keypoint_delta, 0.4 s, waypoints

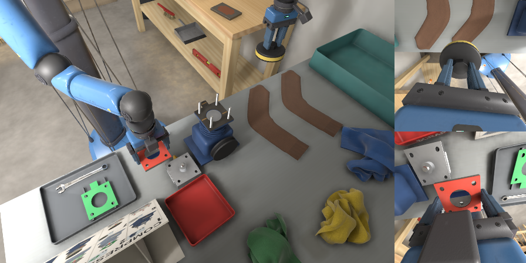R -145 633 359, 0 100 1, -85 0 -53, 92. L 267 482 714, 0 100 0, -93 0 -37, 36. Base. Camera 1589, 0 82 57, 100 0 0

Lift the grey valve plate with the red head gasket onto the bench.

R472567488493501494510500505 L500500501534500512467499486 B500500500
